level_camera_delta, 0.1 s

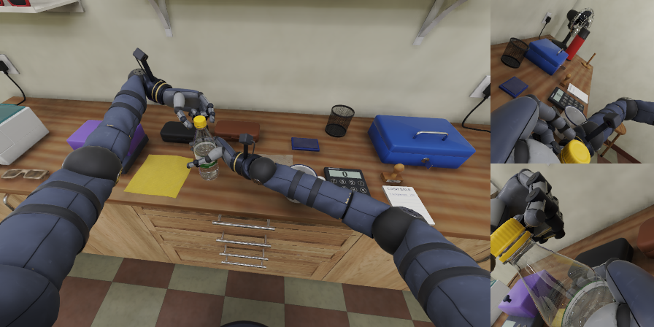R -154 428 455, -98 17 -7, -7 0 100, 65, tips 15 -4 125, 21 79 125, 4 73 126, -12 72 122, -28 91 108. L -118 320 458, 42 31 -85, -90 0 -44, 28, tips 15 -17 124, 15 -77 126, 6 -44 74, -10 -40 66, -22 -39 60. Camera 1367, 0 72 69, 100 0 0

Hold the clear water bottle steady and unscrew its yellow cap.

R500500500500500500498t500500500i500500500m500495500r500495500l500500500 L500500500500500500501t500501500i500500500m500500499r500501500l500500500
